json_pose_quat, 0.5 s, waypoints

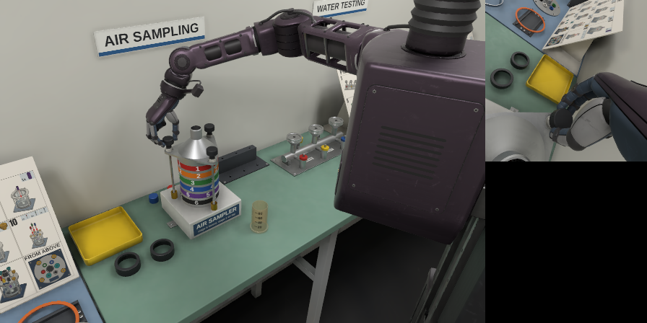R 591 -155 1028, -10 -16 -98, 56 81 -19, 22, tips 13 22 104, 20 56 105, 5 57 105, -8 34 49, -18 33 44. Base. Camera 47 478 1487, 39 -75 -54, -88 -47 1
{"arm": {"position": [0.591, -0.155, 1.028], "rotation": [0.026, -0.297, -0.950, 0.090], "gripper": 0.022, "thumb": [0.013, 0.022, 0.104], "index": [0.020, 0.056, 0.105], "middle": [0.005, 0.057, 0.105], "ring": [-0.008, 0.034, 0.049], "little": [-0.018, 0.033, 0.044]}, "base": [0.000, 0.000, 0.000]}

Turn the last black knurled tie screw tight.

{"arm": {"position": [0.593, -0.155, 1.028], "rotation": [0.064, -0.738, -0.668, 0.060], "gripper": 0.007, "thumb": [0.014, 0.034, 0.101], "index": [0.019, 0.051, 0.103], "middle": [0.005, 0.054, 0.104], "ring": [-0.008, 0.035, 0.047], "little": [-0.018, 0.035, 0.043]}}
